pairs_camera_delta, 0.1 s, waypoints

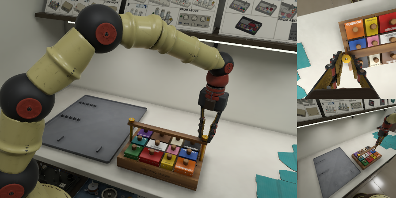R 218 133 892, -6 89 45, -86 -27 42, 24. Base. Camera 1545, 6 -89 -45

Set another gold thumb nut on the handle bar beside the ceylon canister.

position x=+0 y=+1 z=+0 rotation rx=+0.0 ry=-0.2 rz=+0.0 grip=+13 | base forward=+0 left=+0 turn_left=+0.0
